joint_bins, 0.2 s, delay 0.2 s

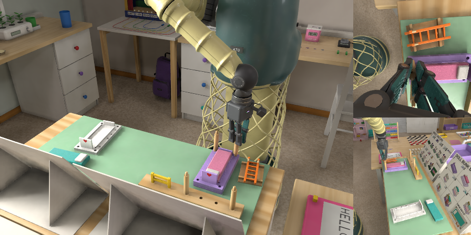R joints 115 5 58 105 110 57 13, 611 169 112, 0 0 -100, 96 -27 0, 11. Torso joints 605. Camera 1536 445 774, -74 -42 -52, -49 87 -1

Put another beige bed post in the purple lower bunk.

127 128 127 128 127 127 129 0 128
